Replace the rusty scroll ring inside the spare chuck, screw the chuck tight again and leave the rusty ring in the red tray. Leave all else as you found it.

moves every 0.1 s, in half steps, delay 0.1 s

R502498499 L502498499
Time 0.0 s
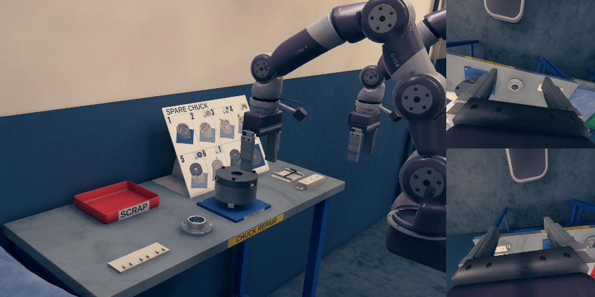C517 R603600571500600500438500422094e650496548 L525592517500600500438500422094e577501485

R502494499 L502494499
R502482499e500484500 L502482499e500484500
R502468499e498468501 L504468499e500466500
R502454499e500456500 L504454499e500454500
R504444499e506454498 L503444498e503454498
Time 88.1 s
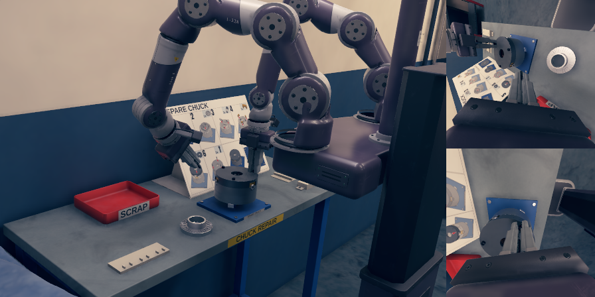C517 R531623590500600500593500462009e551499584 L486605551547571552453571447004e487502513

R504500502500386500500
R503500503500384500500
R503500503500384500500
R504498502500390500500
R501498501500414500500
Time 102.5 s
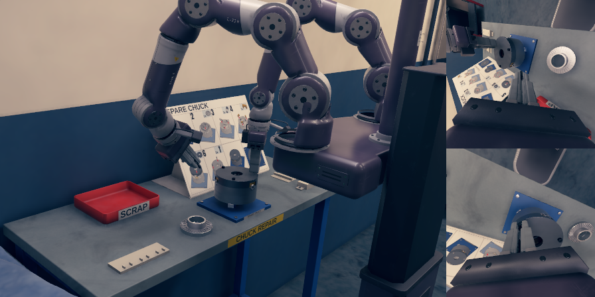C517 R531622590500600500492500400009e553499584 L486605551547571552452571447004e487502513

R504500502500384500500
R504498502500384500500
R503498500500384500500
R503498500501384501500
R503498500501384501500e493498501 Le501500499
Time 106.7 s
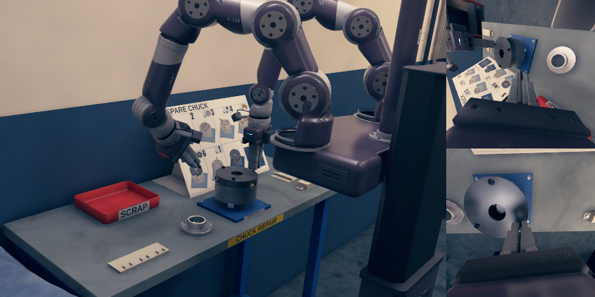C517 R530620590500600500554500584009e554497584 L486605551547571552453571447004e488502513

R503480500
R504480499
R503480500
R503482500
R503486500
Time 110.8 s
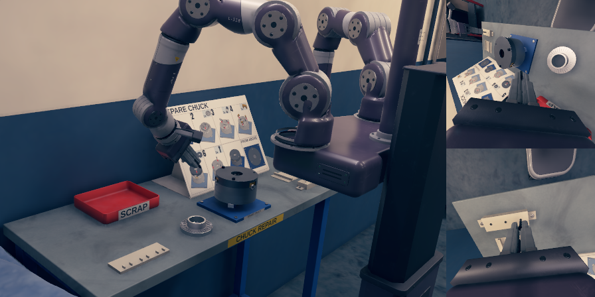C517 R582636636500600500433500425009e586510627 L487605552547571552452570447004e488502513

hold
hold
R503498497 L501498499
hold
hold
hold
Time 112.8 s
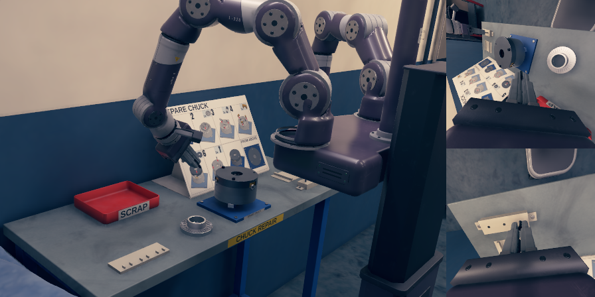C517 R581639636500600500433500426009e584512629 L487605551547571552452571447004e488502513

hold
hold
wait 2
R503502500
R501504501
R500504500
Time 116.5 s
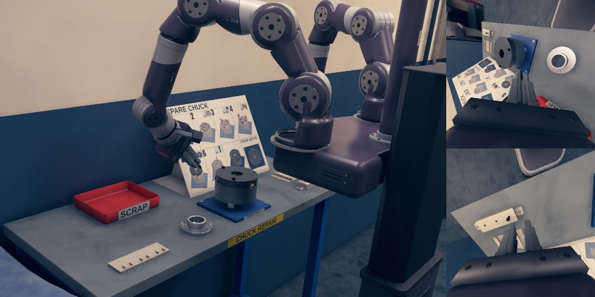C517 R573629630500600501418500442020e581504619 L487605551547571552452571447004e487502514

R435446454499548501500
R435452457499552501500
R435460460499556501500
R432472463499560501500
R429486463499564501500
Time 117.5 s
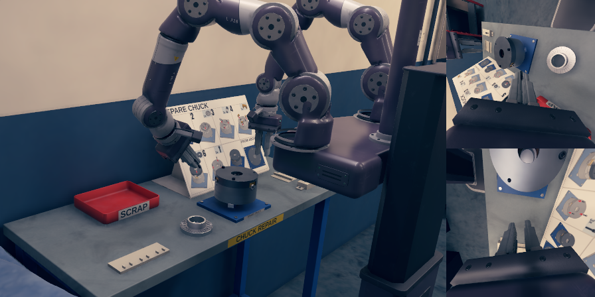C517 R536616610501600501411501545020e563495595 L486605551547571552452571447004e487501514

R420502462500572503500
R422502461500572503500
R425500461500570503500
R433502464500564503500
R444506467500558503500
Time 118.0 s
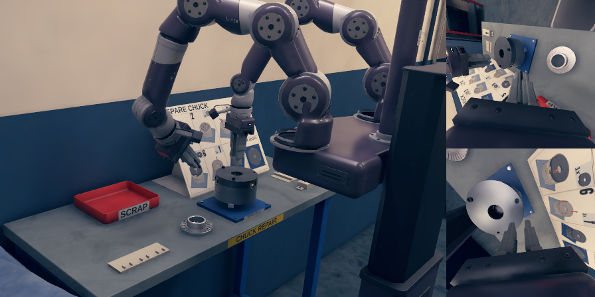C517 R516616600501600501455500589020e553500588 L486605551547571552452571447004e487501513

R461512476500548503500
R476516484499540501500
R490518490499532501500
R496516493500526503500
R497512494500518503500
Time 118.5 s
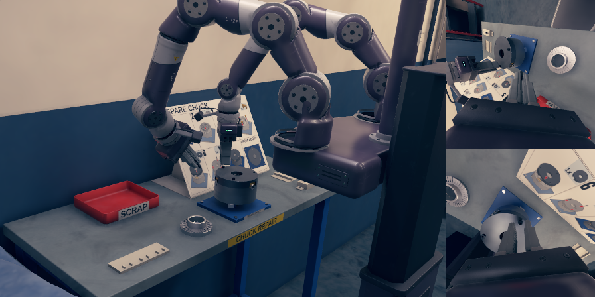C517 R508620595501600500492500600020e548506585 L486605551547571552452571447004e487501513

R497508497500512500500
R500504497500506500500
hold
R503498500
hold
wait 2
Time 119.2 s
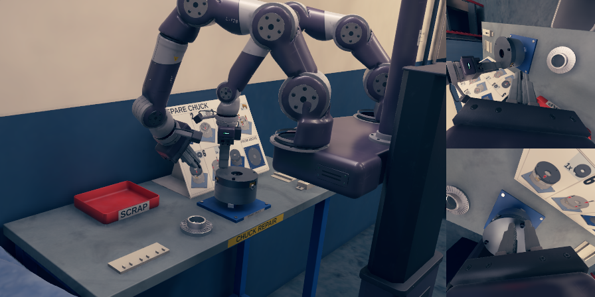C517 R507621595500600500499500600020e546507584 L486605551547571552452571447004e487501513

hold
hold
R504498502
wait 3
R503502503500500500503
R504506504
R504506504500500500496
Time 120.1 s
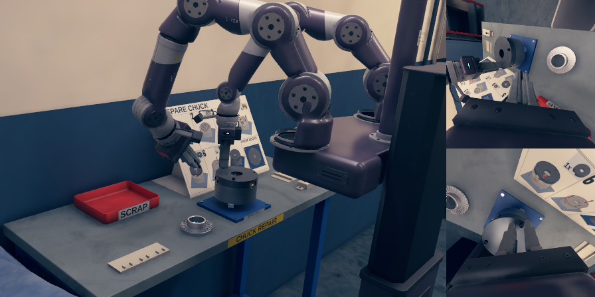C517 R507622595500600500499500600021e546508584 L486605551547571552452571447004e487501513

R503506503
R501506501
R503504500
R503502500
hold
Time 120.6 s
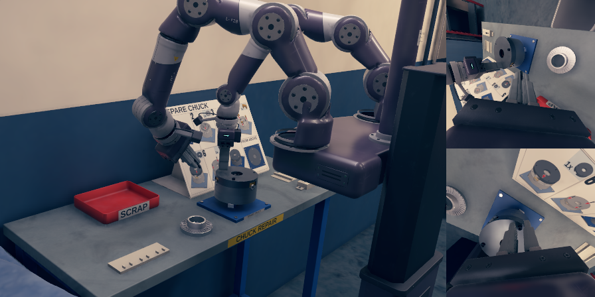C517 R507624596500600500499500600017e546509585 L486605551547571552452571447004e487501513

R503500500500500500483
hold
hold
hold
hold
hold
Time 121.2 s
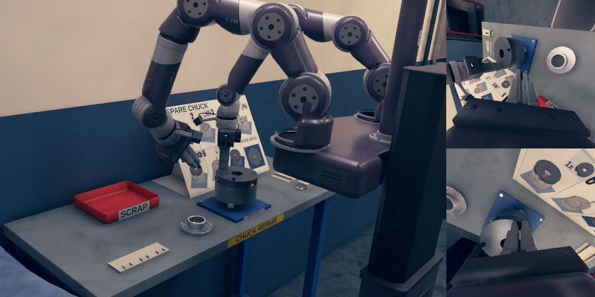C517 R507624595500600500499500600009e546509585 L486605551547571552453571447004e487502514

R503500503501484501500
R503500503501464501500
R503500503500432500500
R503500503500402500500
R504500502500386500500
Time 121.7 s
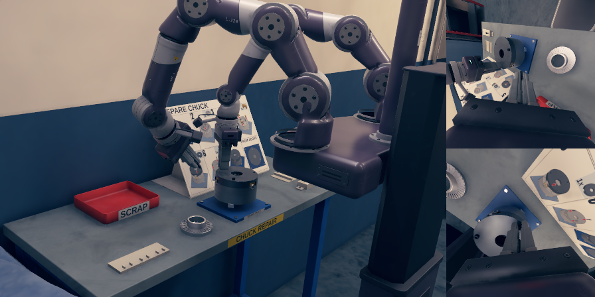C517 R507624595500600500465500594009e546509585 L486605551547571552452571447004e487502514

R504500502500384500500
R504500502500384500500
R504500502500382500500
R504500502500382500500
R504500502500382500500
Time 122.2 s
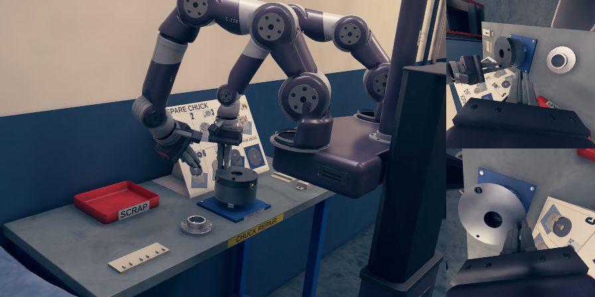C517 R507623596500600500401500517009e546509585 L486605551547571552453571447004e487501514

R504500502500384500500
R504500502500384500500
R504500502500384500500
R506500503501382499500
R506500503501382499500
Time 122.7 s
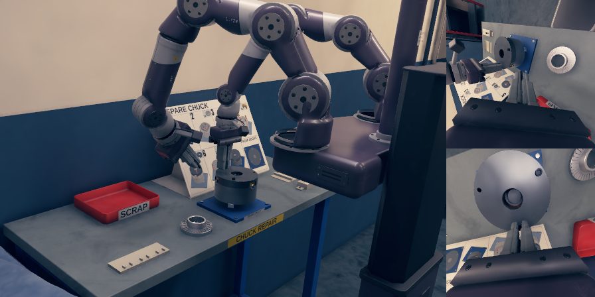C517 R507623595500600500436500423009e546509585 L486605551547571552453571447004e487501514

R506500503500384500500
R506500503500384500500
R506500503501382499500
R506500503503382500500
R506500503503384500500
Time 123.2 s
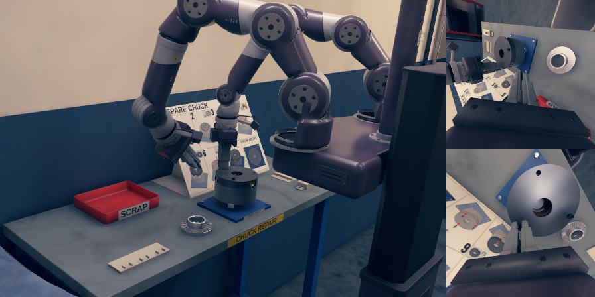C517 R507623595500600500535500406009e546509585 L486605551547571552453571447004e487501514

R506500503500384500500
R506500503501382499500
R506500503501382499500
R506500503501382499500
R506500503500384500500
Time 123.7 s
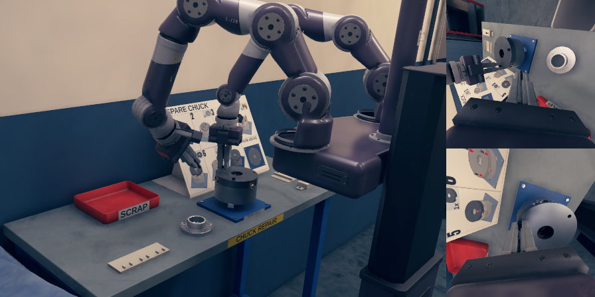C517 R507623595500600500599500483009e546509585 L486605551547571552453571447004e487501514

R504500502500384500500
R504502502500384500500
R504502502501388501500
R503500503501414501500
R503500503500444500500
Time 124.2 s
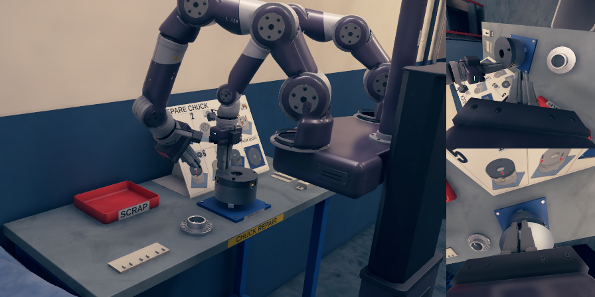C517 R507623595500600500567500574009e546509585 L486605551547571552452571447004e487501514

R503500503500472500500
hold
hold
R503500503500500500515
R503500503500500500508
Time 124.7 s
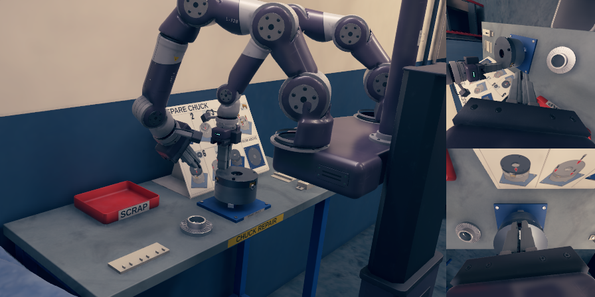C517 R507623595500600500552500585008e546509585 L486605551547571552452571447004e487502514

hold
hold
hold
hold
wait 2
R503498500500516500500
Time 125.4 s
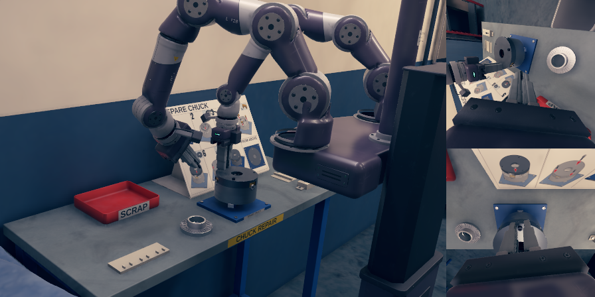C517 R507624596500600500552500585016e546509585 L486605551547571552452571447004e487501513

R504498499500536500500
R504498499501570501500
R503498500501598501500
R503498500500612500500
R503498500500616500500
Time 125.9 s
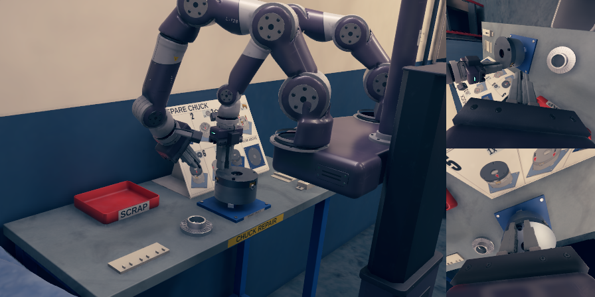C517 R507624596500600500585500553016e546509585 L486605551547571552453571447004e487501513

R501498501500616500500
R501498501500616500500
R503498500500616500500
R504498499500616500500
R504498499500616500500
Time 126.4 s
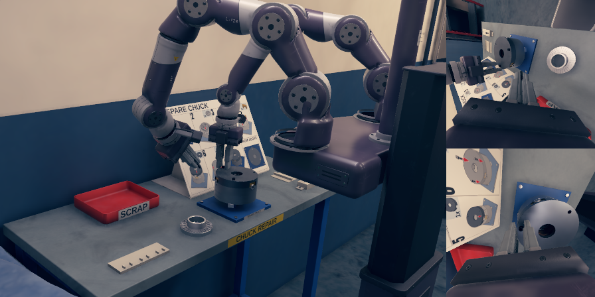C517 R507623596500600500588500453016e546509585 L486605551547571552453571447004e487501513

R503498500500616500500
R501498501500616500500
R503500503500616500500
R504500502500614500500
R504498499500614500500
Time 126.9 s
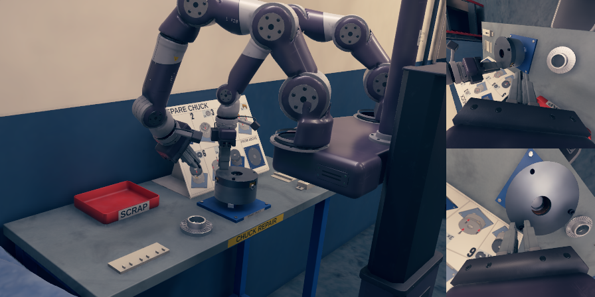C517 R507623596500600500503500400016e546509585 L486605551547571552452571447004e487501513

R501498499500616500500
R503498500501616501500
R503498500501616501500
R503498500500616500500
R503498500499616501500
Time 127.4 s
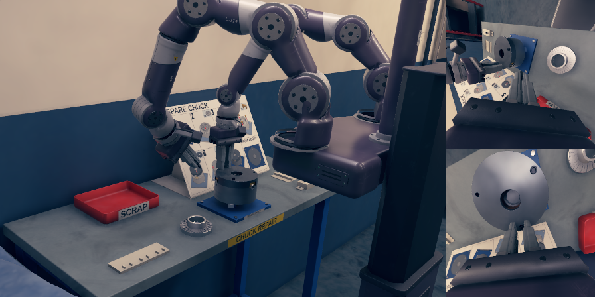C517 R507623596500600501415501447016e546509585 L486605551547571552453571447004e487501513

R503500500500616503500
R503500500501616501500
R503498500500616500500
R501498499500616500500
R501500499500616500500
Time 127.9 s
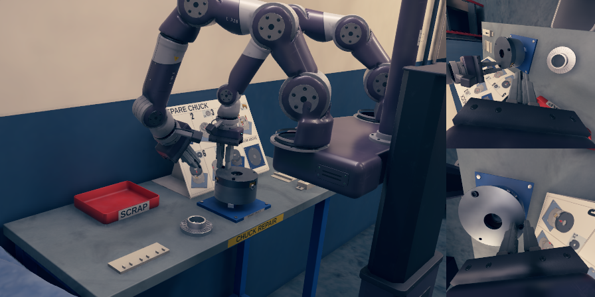C517 R507623596500600500412500547016e546509585 L486605551547571552452571447004e487501513

R503500500500616500500
R503500500501610501500
R503498500501584501500
R503498500500554500500
R503498500500526500500
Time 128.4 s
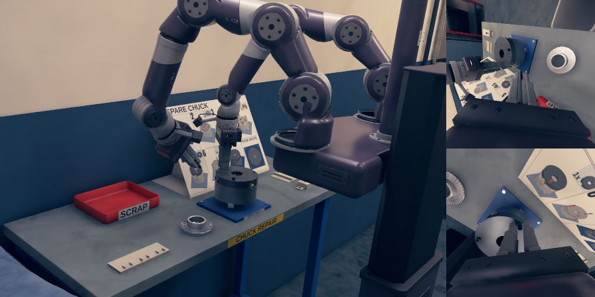C517 R507623596500600500488500599016e546509585 L487605551547571552452571447004e487502513

hold
hold
R504498502500500500483
hold
hold
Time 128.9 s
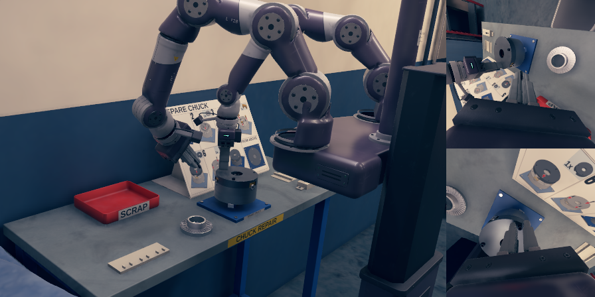C517 R507623595500600500500500600009e546509585 L486605551547571552452571447004e487501513

hold
R503500503500496500500
R503500503500484500500
R503500503501466501500
R503500503500432500500
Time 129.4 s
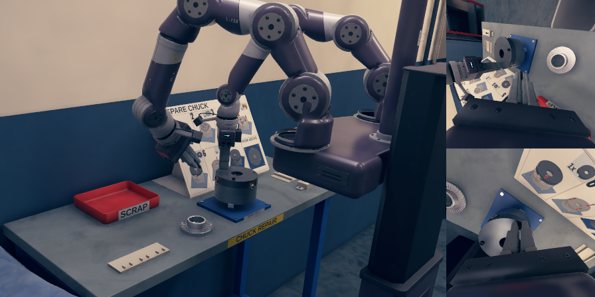C517 R507623595500600500492500600009e546509585 L486605551547571552452571447004e487501514

R501500504500402500500
R503500503500386500500
R501500501500382500500
R501498501500382500500
R501498501500382500500
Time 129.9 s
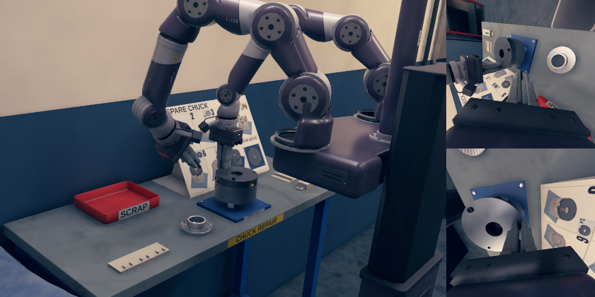C517 R507623596501600500417500556009e546509585 L486605551547571552452571447004e487502514

R503498500500384500500
R503500500500384500500
R503500500500384500500
R503500500500384500500
R504498502500384500500
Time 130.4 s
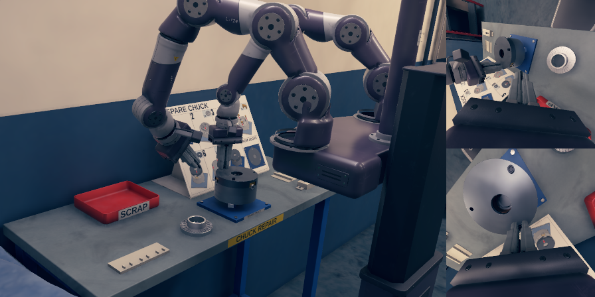C517 R507623596500600500410500456009e546509585 L486605551547571552452571447004e487501514

R504498502500384500500
R506498500500384500500
R507500502500384500500
R507500502501384499500
R507500502501384499500
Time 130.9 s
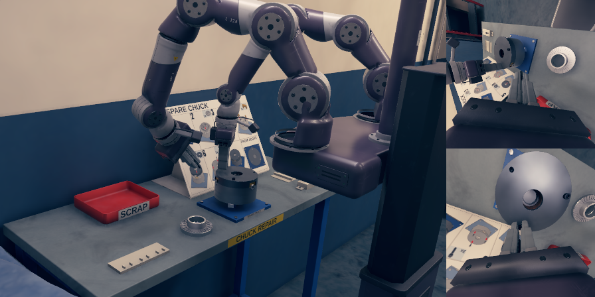C517 R507623595499600500494500400009e546509585 L486605551547571552453571447004e487501514

R507500502501384499500
R507500502501384499500
R506500503501384499500
R507500504501384499500
R507500504501386499500
